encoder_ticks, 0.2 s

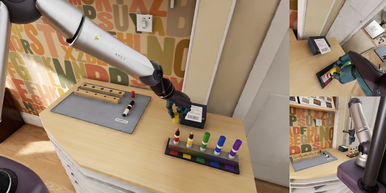R joints 16 40 -25 93 -2 16 29, 531 -359 186, 1 0 -100, 52 -85 1, 12, tips 14 32 124, 24 58 126, 6 60 125, -10 43 56, -22 42 51. Torso joints 705. Base. Camera 18 -400 643, 76 26 -59, 32 -95 0
2235,2499,1767,3106,2026,2228,2380,12,14,32,124,24,58,126,6,60,125,-10,43,56,-22,42,51,705,0,0,2048

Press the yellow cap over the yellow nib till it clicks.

2387,2506,1872,3043,2032,2245,2262,0,17,50,118,22,46,122,6,53,121,-10,44,56,-21,41,52,705,0,0,2048
